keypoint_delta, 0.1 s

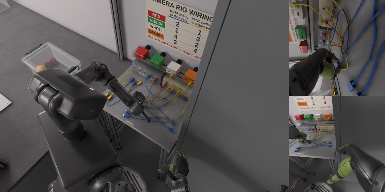R 101 950 313, -44 78 44, 71 0 70, 96, tips 15 -12 123, 21 106 124, 4 106 125, -13 107 122, -28 104 102. L -74 1062 717, -50 79 36, -59 -1 -81, 0, tips 14 -38 122, 21 -57 124, 7 -44 67, -10 -40 60, -21 -40 55. Base. Camera 1085, -1 81 58, 100 1 0

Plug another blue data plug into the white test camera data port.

R500500500 L503482499506500508507500506t502491498i497510496m500500497r500499498l500500499 B500500500
